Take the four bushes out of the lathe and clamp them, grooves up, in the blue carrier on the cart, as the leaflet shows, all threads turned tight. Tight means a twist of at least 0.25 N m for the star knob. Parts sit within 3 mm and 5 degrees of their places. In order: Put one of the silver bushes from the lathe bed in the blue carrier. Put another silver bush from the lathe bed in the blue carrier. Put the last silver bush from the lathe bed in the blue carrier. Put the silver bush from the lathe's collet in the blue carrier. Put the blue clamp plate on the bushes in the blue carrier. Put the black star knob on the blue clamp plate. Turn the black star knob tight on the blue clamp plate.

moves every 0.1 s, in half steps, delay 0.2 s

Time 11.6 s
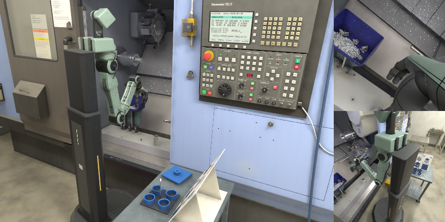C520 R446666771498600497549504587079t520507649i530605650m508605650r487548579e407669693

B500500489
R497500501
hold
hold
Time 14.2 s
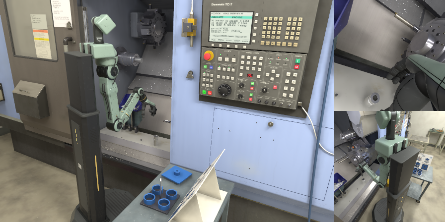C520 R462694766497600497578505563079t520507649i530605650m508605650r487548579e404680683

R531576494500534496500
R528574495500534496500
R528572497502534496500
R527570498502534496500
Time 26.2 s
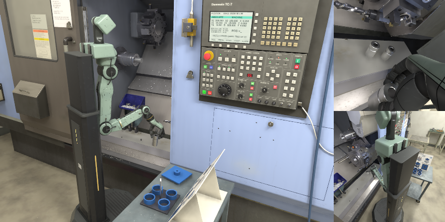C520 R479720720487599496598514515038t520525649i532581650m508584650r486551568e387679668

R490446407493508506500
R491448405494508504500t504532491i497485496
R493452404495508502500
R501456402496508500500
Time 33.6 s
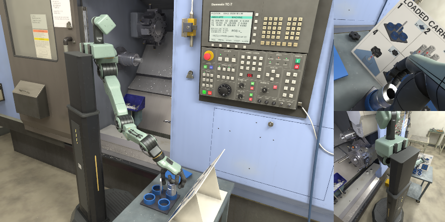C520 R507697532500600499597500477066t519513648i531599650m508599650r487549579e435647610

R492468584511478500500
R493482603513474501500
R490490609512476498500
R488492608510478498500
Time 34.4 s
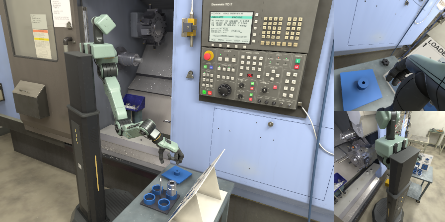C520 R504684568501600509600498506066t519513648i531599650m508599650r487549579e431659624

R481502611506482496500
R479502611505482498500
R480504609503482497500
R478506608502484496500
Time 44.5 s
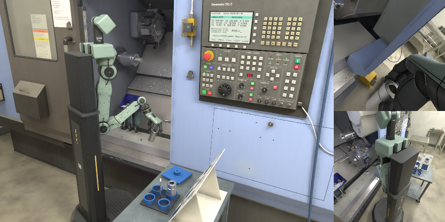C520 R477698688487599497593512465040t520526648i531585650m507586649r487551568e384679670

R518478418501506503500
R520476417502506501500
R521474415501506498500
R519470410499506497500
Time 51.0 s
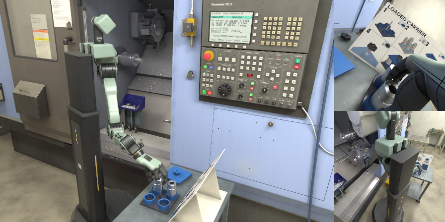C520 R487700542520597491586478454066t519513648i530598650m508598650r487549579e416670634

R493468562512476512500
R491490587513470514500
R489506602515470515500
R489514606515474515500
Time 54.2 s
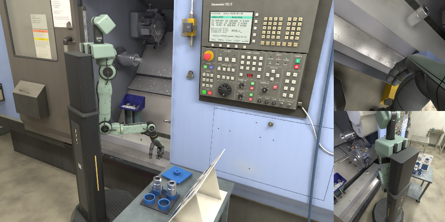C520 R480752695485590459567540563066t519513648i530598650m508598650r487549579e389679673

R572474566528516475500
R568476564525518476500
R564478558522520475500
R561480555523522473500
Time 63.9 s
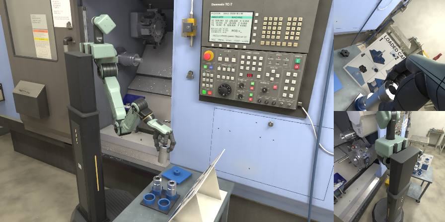C520 R496656545506598481594488467040t519526648i531584650m508585650r486552568e431658621

R496522409509496484500
R499526421507496483500
R501530431506496485500
R502528444507498488500
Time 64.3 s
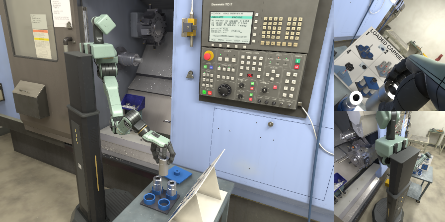C520 R496661524517598489593480469040t519526648i531584650m508585650r486552568e427648608

R504524460507500490500
R502514479503500493500
hold
hold
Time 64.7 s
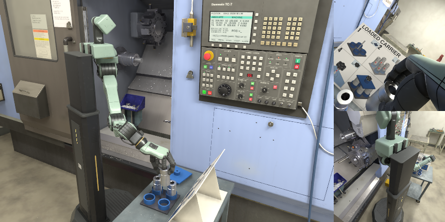C520 R497667513525597495592475469040t519526648i531584650m508585650r486552568e426640600

hold
R500498500498500499500
R500498500
R501512503499500502500
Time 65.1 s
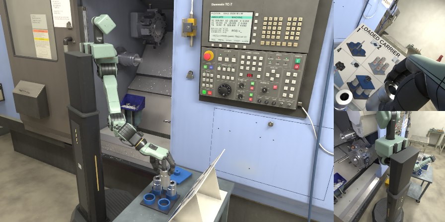C520 R497667513526596495592474469040t519526648i531584650m508585650r486552568e425640599

R501534503499500506500
R499558502498500510500
R500574500498500510500
R501580503499500508500
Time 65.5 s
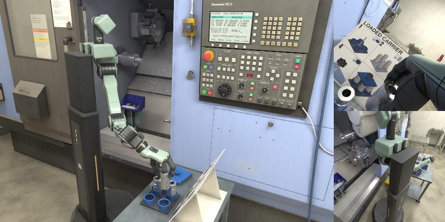C520 R497673513523597494592476470040t519526648i531584650m508585650r486552568e426640600

R500574500
R500558500
R497542501
R499532502
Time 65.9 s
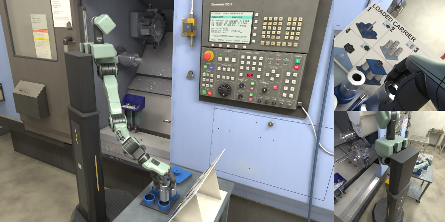C520 R497690513518598494593481470040t519526648i531584650m508585650r486552568e427642601

R500528500
R500526500
R500524500
R499516502
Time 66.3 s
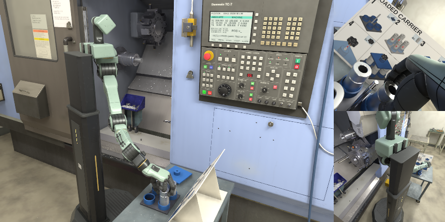C520 R497698513518598493593481470040t519526648i531584650m508585650r486552568e427642601

Rt502531491i498484495m500488496
hold
R500502500
hold
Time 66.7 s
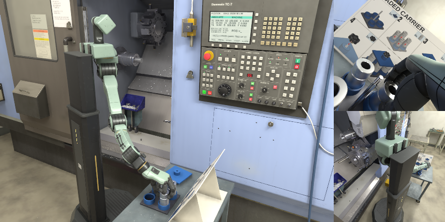C520 R497701513518598493593481470039t519526648i531584650m508585650r486552568e427642601

Rt502529492i497485496
R500502500500500500500t501514497i499493498m500494498
R498502499t500499500i501500500m500499500
Ri501500500m500501500
Ri500501500
Rt499500500m500501500
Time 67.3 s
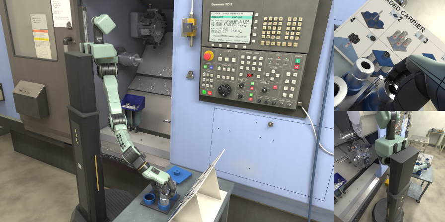C520 R497701513518598493593481470042t519524648i532585650m508586650r486552568e427642601

Rt500499500i499501500m500501500
Rt500495500i499505500m500505500r500499501
Rt500492500i499509500m500509500r500498506
Rt500491500i499512500m500511500r500497508
Rt501494500i500507500m500507500r500498508
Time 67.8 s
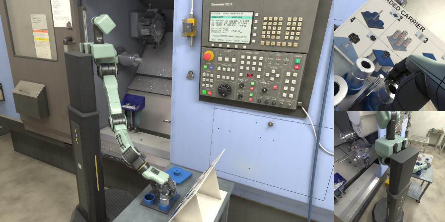C520 R497701513518598493593481470050t519521648i531590650m508590650r487551568e427642601

R502500501r500499506
hold
Rr500500502
R500498500
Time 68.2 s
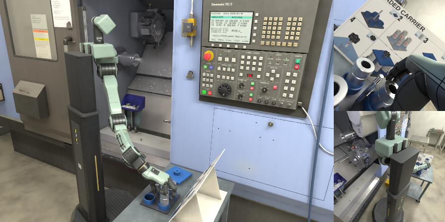C520 R497701513518598493593481470066t520514649i531599650m508599650r487548578e427642601

R500482500
R500456500
R494438513499498502500
R488434532500492504500
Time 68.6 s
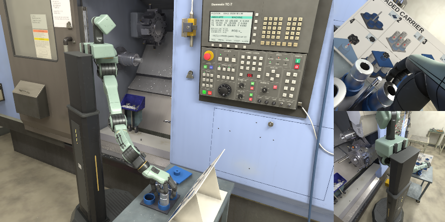C520 R497698513518598493593481470066t520513648i531599650m508599650r487548579e427642601

R484440552499488506500
R480454567499486506500
R476470581501486507500
R476474592503486508500
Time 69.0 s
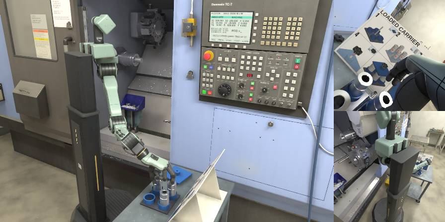C520 R494685521515598492596483476066t520513648i531599650m508599650r487548579e425647606

R476476603503486508500
R478482608503486508500
R481486610503486508500
R483490610502488510500
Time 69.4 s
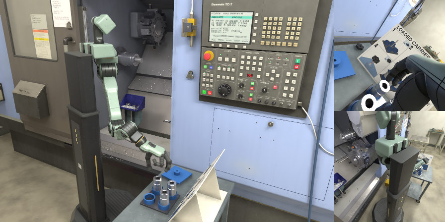C520 R488679541511599493598488485066t520513648i531599650m508599650r487548579e422658617

R486494609502488512500
R489498613500488511500
R493502612500490511500
R495508613500492511500
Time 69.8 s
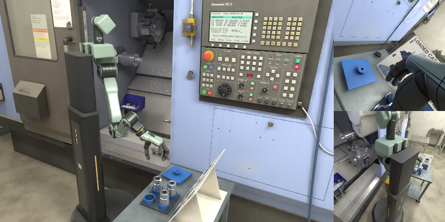C520 R485677565505600493600495494066t520513648i531599650m508599650r487548579e420666630

R499510613498490510500
R501512614495490511500
R501516614494492513500
R501520614494492513500
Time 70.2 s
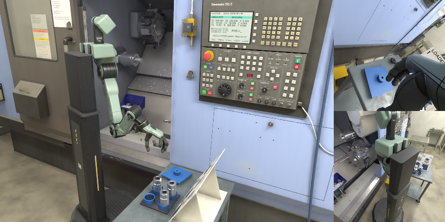C520 R483678590498599490600502501066t520513648i531599650m508599650r487548579e418673645

R502520612493490510500
R502520612492490509500
R500522611491492511500
R497522603489492511500
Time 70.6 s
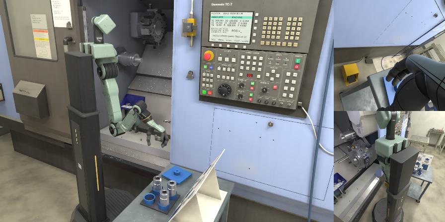C520 R483682614490598483599511506066t520513648i531599650m508599650r487548579e414678660

R494522595490490509500
R492520590491490507500
R492518584489490504500
R492518579489490504500
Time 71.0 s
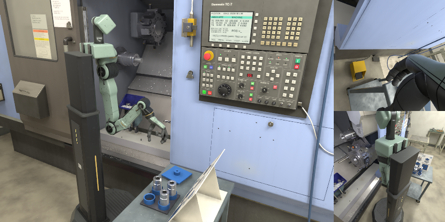C520 R482687636484595473597519511066t520513648i531599650m508599650r487548579e405680673

R490516574489490504500
R487514571490490502500
R487514571488490502500
R488512569488490502500
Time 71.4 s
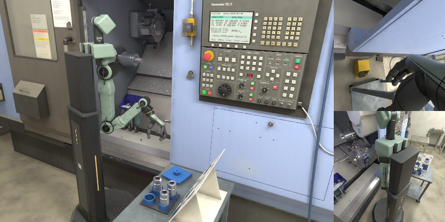C520 R480690653483591463596524516066t520513648i531599650m508599650r487548579e395680677

R487506566489488500500
R487504566489488500500
R489500567489488500500
R491492568490486498500
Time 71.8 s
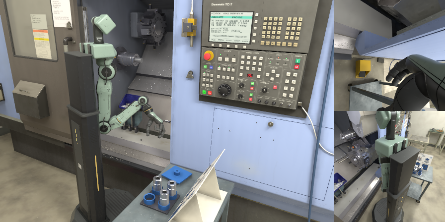C520 R477692668487587453594526522066t520513648i531599650m508599650r487548579e388679675

R494486569489484495500
R498480571490484493500
R505466574491484490500
R512452579490482487500
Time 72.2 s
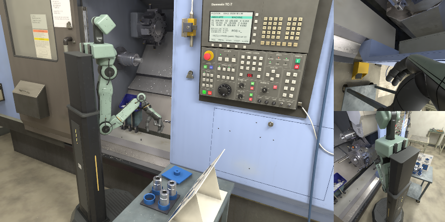C520 R476689683495582443592526529066t520513648i531599650m508599650r487548579e388679671

R517442581490480487500
R519436582491480485500
R519430582492480483500
R517430581494482482500
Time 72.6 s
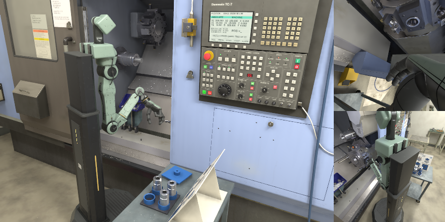C520 R479678700512577437589519540066t520513648i531599650m508599650r487548579e397680675

R515432582494484482500
R512434584494486484500
R511434587496488485500
R508436588495490487500
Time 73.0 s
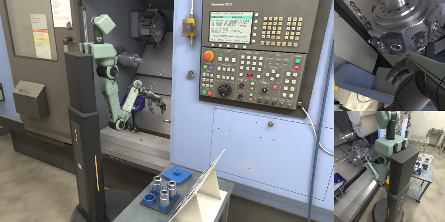C520 R484662718531571436585510551066t520513648i531599650m508599650r487548579e408679687

R507440590496494489500
R509442591496496489500
R514444593495496491500
R519446593496496494500
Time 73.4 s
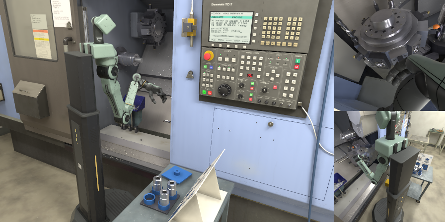C520 R486648738541565436583504556066t520513648i531599650m508599650r487548579e415674706

R523448593496496494500
R527450594496496494500
R530454593496496494500
R532454592494494493500
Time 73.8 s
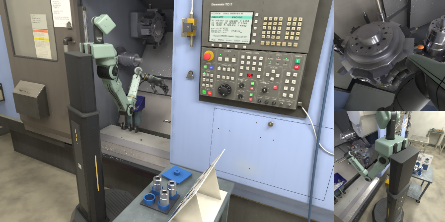C520 R491636759545560434582502558066t520513648i531599650m508599650r487548579e420665725

R535454591494492493500
R539454591495492491500
R542456590495492491500
R543456588493488491500
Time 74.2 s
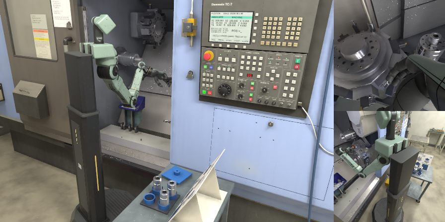C520 R498625780550554433580501560066t520513648i531599650m508599650r487548579e424653741

R546456585492486488500
R549456584492486488500
R549456584490484487500
R549458584489482485500
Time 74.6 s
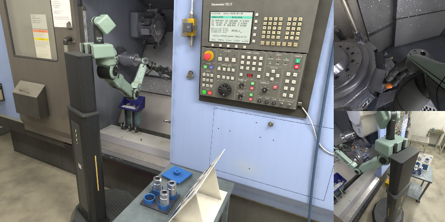C520 R508615799559545433576499565066t520513648i531599650m508599650r487548579e428640752

R550460582490480483500
R551460583488478482500
R551460583485476478500
R550462580483476478500
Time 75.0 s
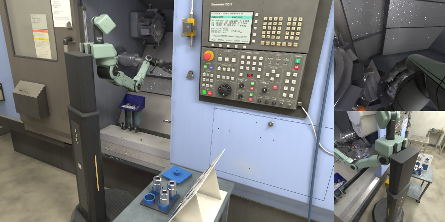C520 R519604818571532437567498574066t520513648i531599650m508599650r487548579e432626760

R546468570483476478500
R542476559483476478500
R532486542485480480500
R522494525488486486500
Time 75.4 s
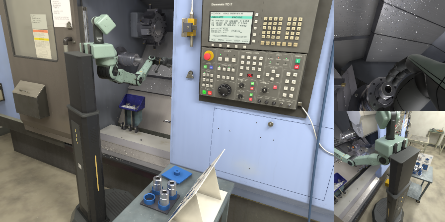C520 R530595835583511446555498584066t520513648i531599650m508599650r487548579e435613765

R512498512494492493500
hold
hold
hold
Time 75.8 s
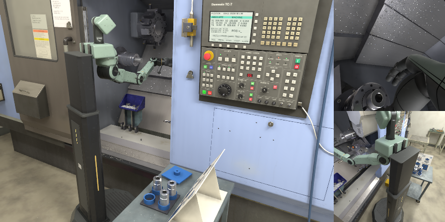C520 R534593840588500452548500588066t520513648i531599650m508599650r487548579e437611765

R523502488t500499500i500501500m500501500
R544502478t500496500i500504500m500504500
R551504472
R545502476
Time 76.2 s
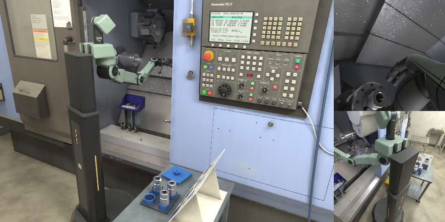C520 R537593839588500453547500588067t520513649i531599650m508599650r487548579e438612764

R536502481
R528500486
R515500491
R506500496
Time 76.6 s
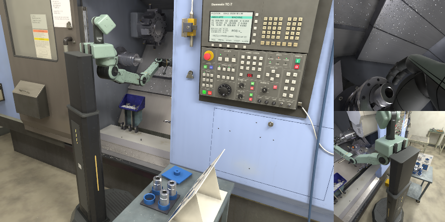C520 R547593834588500453547500588073t520510648i531602650m508603650r487548579e443612762

hold
hold
R501500498
hold
Rt500505500i500496500m500496500
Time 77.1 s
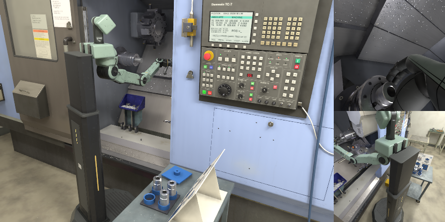C520 R548593833588500453547500588074t520510648i531602650m508603650r487548579e444612761

Rt500508500i500493500m500493500
R499498502t500511500i500490500m500490500
Rt500511500i500489500m500490500
R497500501t500510500i500489500m500489500
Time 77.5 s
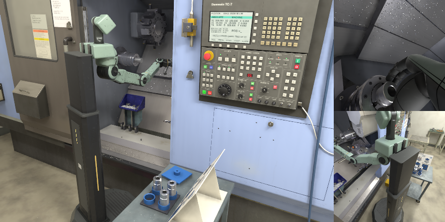C520 R548594833588501453547500588063t520515649i531597650m508597650r487548579e444613761

Rt500509500i500489500m500489500
Rt500509500i500493500m500489500
Rt500503499i499498499m500498499
Rt501515496i499493498m500493496r500501497
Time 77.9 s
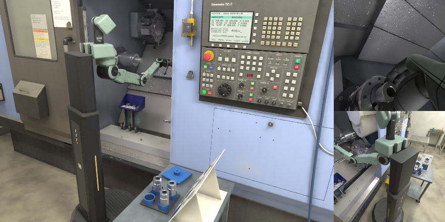C520 R548593833588500453547500588042t520525649i531586650m508586651r487548579e444612761

R502500496t502527492i498488496m499488494r500500496
R495500502t502530492i498486497m499486495
R480498511t502530491i498484496m499484495r500500497
R466498518t502530492r500500497
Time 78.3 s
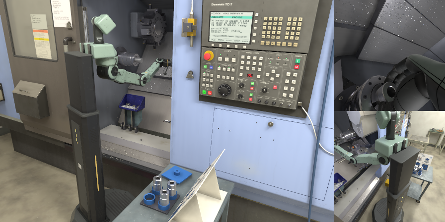C520 R548594833588501453547500588040t520527648i531585649m508586649r487549576e444613761

R461498520m500484495r500500497
R464496519r500501497
R466496518t501527493i498486497m500486496r500501497
R466496518t501521495i499490498m500489497r500501497
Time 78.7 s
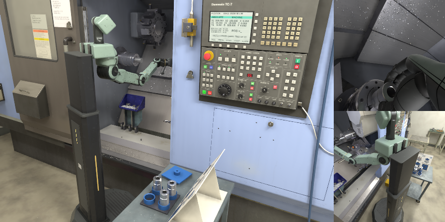C520 R541594837588501453547500588039t520527648i531584650m507586649r487549573e441612763

R464496517r500501497
R472496514
R486496507t500521495i498489498r500501498
R498496499499500497500
